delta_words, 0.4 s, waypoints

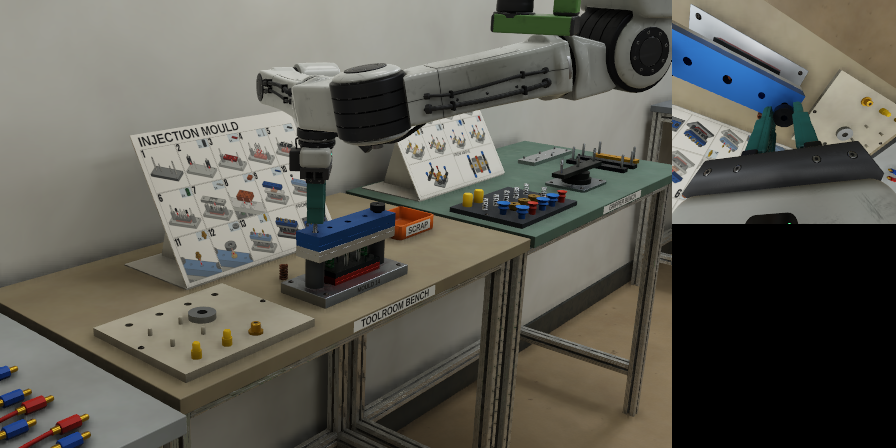R -27 415 1397, 0 100 0, -6 0 -100, 27. Base. Camera 570, 1 30 96, 100 -2 0

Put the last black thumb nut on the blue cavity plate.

R left 1 down 14 tipaway 0 close 10 B500500500
